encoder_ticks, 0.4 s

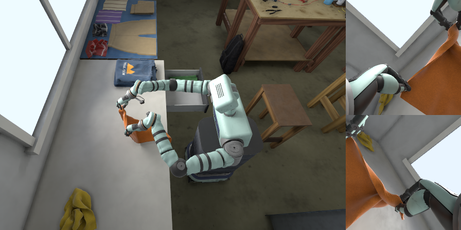R joints 85 37 -27 72 68 -83 37, 754 -133 971, 27 4 -96, 89 36 27, 0, tips 11 28 105, 18 40 105, 3 42 106. L joints 104 40 -67 88 71 -103 110, 690 55 971, 31 6 -95, -93 -16 -32, 0, tips 10 -43 103, 17 -35 102, 4 -47 108. Torso joints 131. Base. Camera 520 527 1932, -9 -53 -85, -100 7 6
3013,2467,1744,2864,2821,1103,2466,0,11,28,105,18,40,105,3,42,106,3236,2509,1287,3045,2861,874,3304,0,10,-43,103,17,-35,102,4,-47,108,131,0,0,2048

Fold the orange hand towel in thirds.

2996,2439,1722,2826,2748,1124,2530,0,18,65,84,15,17,92,5,28,97,3192,2493,1282,2971,2775,1014,3197,0,17,-73,84,15,-19,92,4,-28,97,131,0,0,2048
